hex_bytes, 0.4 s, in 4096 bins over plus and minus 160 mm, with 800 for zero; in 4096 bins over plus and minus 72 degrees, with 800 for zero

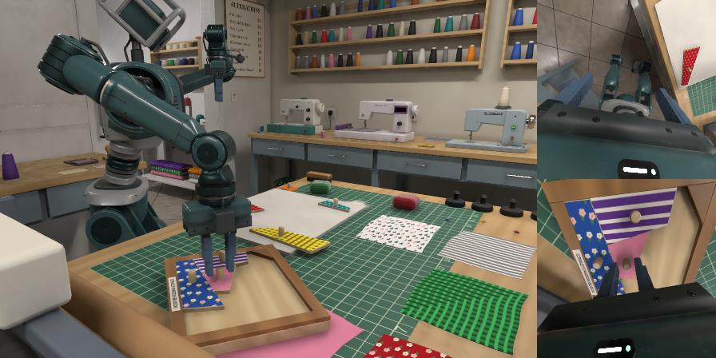R -89 307 607, 1 100 -1, 91 0 43, 28. L -174 30 1327, 0 100 0, 19 0 -98, 110. Base. Camera 1201, 0 24 97, 100 1 0

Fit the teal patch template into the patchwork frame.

9B2A9C5E1800800800B3B800800800800800800000800800800
